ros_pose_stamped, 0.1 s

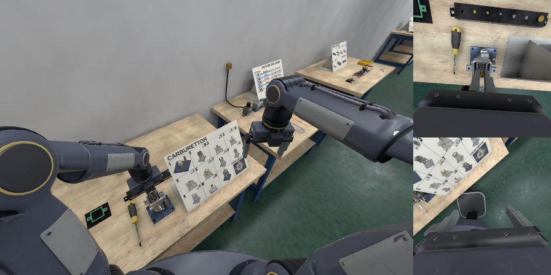R 391 -214 369, 0 0 -100, 0 -100 0, 110. L 380 197 167, 0 0 -100, 55 -84 0, 9. Base. Camera 55 -5 772, 72 -4 -69, -6 -100 0
right_pose: {position: {x: 0.3911, y: -0.2141, z: 0.3690}, orientation: {x: -1.000, y: 0.001, z: 0.001, w: 0.000}}
right_gripper: {position: 0.1100}
left_pose: {position: {x: 0.3802, y: 0.1973, z: 0.1669}, orientation: {x: -0.958, y: -0.287, z: -0.001, w: 0.000}}
left_gripper: {position: 0.0092}
base: {forward: 0.0000, left: 0.0000, turn_left: 0.000}

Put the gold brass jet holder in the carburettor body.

right_pose: {position: {x: 0.3909, y: -0.2143, z: 0.3690}, orientation: {x: -1.000, y: 0.001, z: 0.000, w: 0.000}}
left_pose: {position: {x: 0.3793, y: 0.1972, z: 0.1663}, orientation: {x: -0.958, y: -0.287, z: -0.001, w: -0.001}}
left_gripper: {position: 0.0003}
